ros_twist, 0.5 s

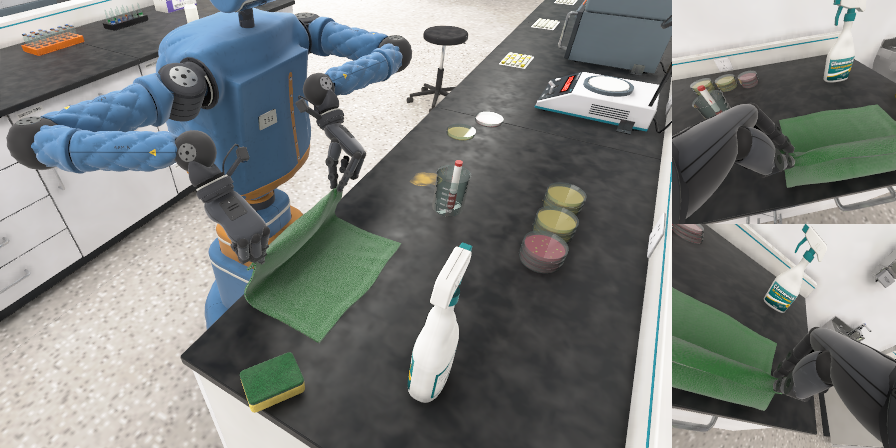R 446 -464 117, 2 0 -100, 97 -24 2, 0, tips 16 36 124, 24 51 125, 6 45 63, -14 43 57. L 451 -176 115, 1 -47 -88, -98 -16 8, 0, tips 16 -36 124, 24 -53 126, 6 -44 67, -13 -41 60. Camera 897 -882 693, -42 64 -64, 85 53 -2

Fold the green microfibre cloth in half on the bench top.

right_twist: {linear: {x: 0.022, y: -0.004, z: -0.010}, angular: {x: 0.00, y: 0.00, z: 0.00}}
right_gripper: {position: 0.000}
right_thumb: {thumb_x: 0.000, thumb_y: 0.000, thumb_z: 0.000}
right_index: {index_x: 0.000, index_y: 0.000, index_z: 0.000}
right_middle: {middle_x: 0.000, middle_y: 0.000, middle_z: 0.000}
right_ring: {ring_x: 0.000, ring_y: 0.000, ring_z: 0.000}
left_twist: {linear: {x: 0.022, y: -0.003, z: -0.009}, angular: {x: 0.00, y: 0.00, z: 0.00}}
left_gripper: {position: 0.000}
left_thumb: {thumb_x: 0.000, thumb_y: 0.000, thumb_z: 0.000}
left_index: {index_x: 0.000, index_y: 0.000, index_z: 0.000}
left_middle: {middle_x: 0.000, middle_y: 0.000, middle_z: 0.000}
left_ring: {ring_x: 0.000, ring_y: 0.000, ring_z: 0.000}
